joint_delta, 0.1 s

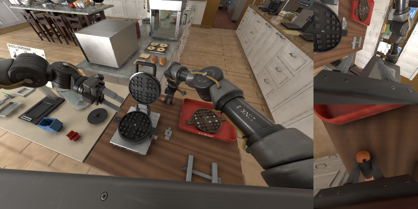R joints 85 -9 -126 33 -60 27 66, 657 -62 858, 2 7 -100, -97 25 0, 33. L joints 103 66 -103 128 -28 40 -19, 372 168 1151, -24 -87 -44, -11 -42 90, 70. Torso joints 780. Base. Camera 126 4 1470, 62 4 -78, 6 -100 0

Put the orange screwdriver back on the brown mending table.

R500500495504507502507468 L501500501501500500501500 B500500500
